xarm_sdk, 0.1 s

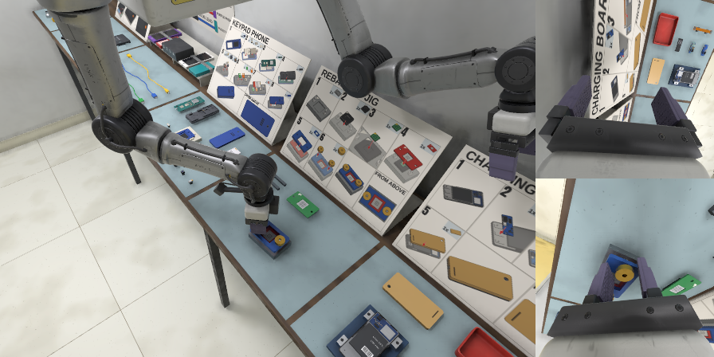R 274 -60 48, 1 1 -100, -70 72 0, 38. L 617 273 329, 38 0 -93, 0 -100 0, 94. Base. Camera 683 -358 747, -54 43 -73, 62 79 0
right.set_servo_cartesian([274.1, -60.3, 47.8, 179.9, 0.8, -135.7])
right.set_gripper_position(346)
left.set_servo_cartesian([616.7, 273.4, 328.7, -179.8, -22.1, -0.1])
left.set_gripper_position(850)
base.move(0.0, 0.0, 0.0)

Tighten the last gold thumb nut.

right.set_servo_cartesian([274.4, -60.1, 47.9, 179.9, 0.8, -133.0])
left.set_servo_cartesian([616.8, 273.3, 329.0, -179.9, -22.1, -0.1])
base.move(-0.2, 0.0, 0.0)
